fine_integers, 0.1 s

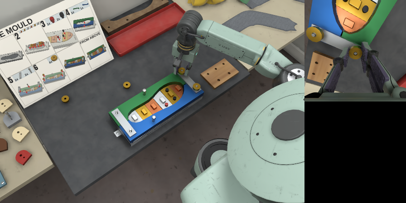R 617 -210 88, 0 0 -100, 90 43 0, 27. Base. Camera 143 312 1038, 39 -31 -87, -60 -80 2
61705,-21001,8848,-16722,-26558,31,2683,0,0,0

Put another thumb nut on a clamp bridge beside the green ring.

61845,-20984,8948,-22836,-21523,17,1434,0,5,2
